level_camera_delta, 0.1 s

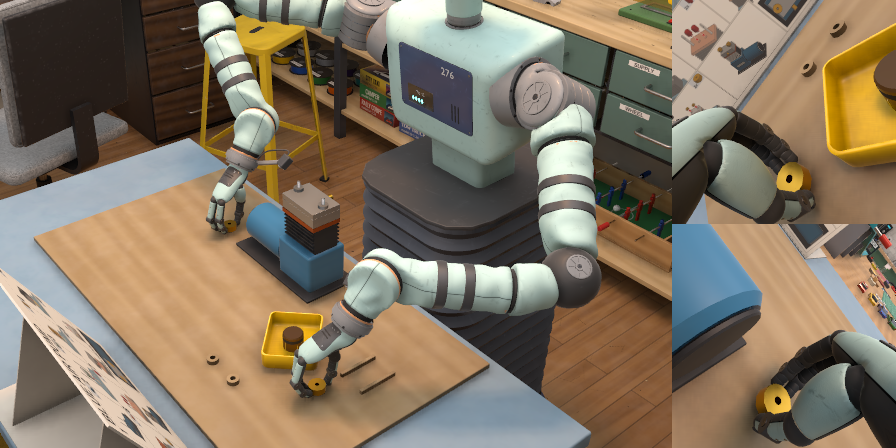R -203 942 1411, 0 100 0, -66 0 -75, 24, tips 13 21 105, 17 58 105, 4 57 105. L -25 942 968, -1 100 0, 88 1 47, 24, tips 13 -20 104, 17 -57 105, 4 -57 105. Base. Camera 1767, 0 55 83, 100 -1 0

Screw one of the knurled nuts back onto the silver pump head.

R499493500500500500482t501515495i500492497m500496498 L500500500500500500496t500495499i500503499m500501500 B500500500
